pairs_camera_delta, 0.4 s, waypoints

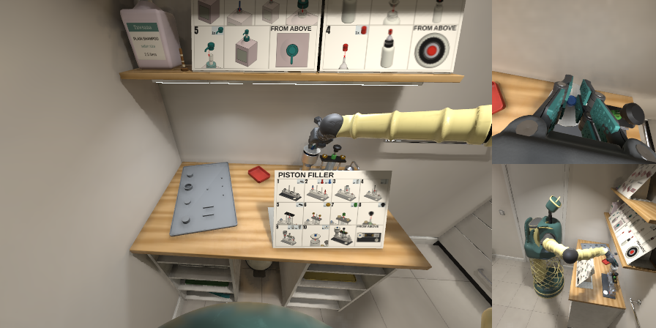R 338 -104 822, 11 14 98, 99 9 -12, 16. Base. Camera 642, 0 -79 -61

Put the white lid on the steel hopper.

position x=-1 y=+3 z=+2 rotation rx=-0.1 ry=-0.3 rz=+0.1 grip=-8 | base forward=+0 left=+0 turn_left=+0.0
